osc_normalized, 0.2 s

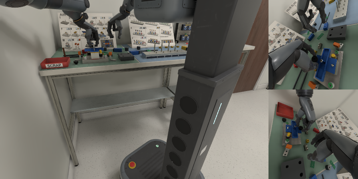R 508 -28 988, 0 1 -100, 88 47 0, 36, tips 17 20 124, 26 73 125, 6 73 125, -13 40 66. L 555 107 944, -2 1 -100, -41 91 1, 13, tips 17 -26 123, 25 -69 125, 6 -43 73, -13 -40 65. Base. Camera -278 454 1104, 68 -55 -48, -63 -78 1

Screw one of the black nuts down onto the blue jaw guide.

[0.000, 0.000, 0.000, 0.000, 0.000, 0.000, 0.24, 0.000, 0.000, 0.000, 0.000, 0.000, 0.000, 0.000, 0.000, 0.000, 0.000, 0.000, 0.000, -0.006, -0.004, 0.000, -0.001, -0.008, 0.478, 0.80, -0.002, -0.006, 0.000, 0.000, -0.013, 0.000, 0.000, 0.000, 0.000, 0.000, 0.000, 0.000, 0.000, 0.000, 0.000]
